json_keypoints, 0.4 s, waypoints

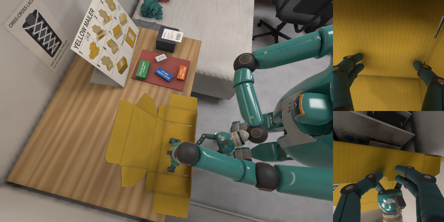R 492 124 65, 80 23 -56, -27 96 0, 24, tips 0 -20 145, 12 21 146, -12 21 146. L 611 150 20, 14 -4 -99, 10 99 -2, 102, tips 0 60 146, 12 -59 147, -12 -59 146. Base. Camera 666 201 741, -3 -35 -94, -100 -4 5
{"right": {"points": [396.8, 97.1, 132.4, 498.3, 103.2, 64.9, 486.3, 145.3, 64.9], "thumb": [0.0, -19.9, 144.5], "index": [11.5, 21.0, 146.4], "middle": [-11.5, 21.0, 146.4]}, "left": {"points": [594.1, 154.5, 138.8, 617.3, 210.9, 18.7, 604.5, 89.5, 21.4], "thumb": [0.0, 60.1, 145.6], "index": [11.5, -59.1, 147.4], "middle": [-11.5, -59.1, 146.4]}, "base": [0.0, 0.0, 0.000]}

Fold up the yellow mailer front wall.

{"right": {"points": [437.8, 91.6, 119.2, 540.0, 95.1, 51.9, 526.7, 142.0, 51.9], "thumb": [0.0, -24.8, 146.6], "index": [11.5, 21.1, 146.1], "middle": [-11.5, 21.1, 146.1]}, "left": {"points": [593.9, 154.9, 124.1, 616.4, 211.5, 4.0, 603.4, 90.1, 6.5], "thumb": [0.0, 60.1, 145.7], "index": [11.5, -60.1, 148.0], "middle": [-11.5, -59.2, 146.4]}}
